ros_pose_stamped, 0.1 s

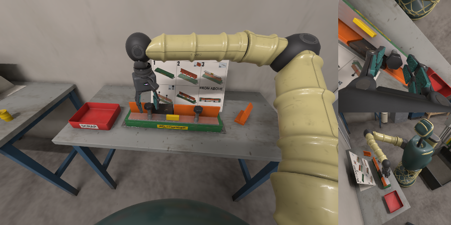R 575 40 943, 0 0 -100, -25 97 0, 57. Camera 134 -9 1286, 74 -7 -67, -10 -99 0
pose: {position: {x: 0.5751, y: 0.0395, z: 0.9434}, orientation: {x: -0.124, y: 0.992, z: -0.001, w: 0.000}}
gripper: {position: 0.0574}

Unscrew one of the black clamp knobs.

pose: {position: {x: 0.5758, y: 0.0395, z: 0.9442}, orientation: {x: 0.102, y: 0.995, z: -0.001, w: 0.000}}
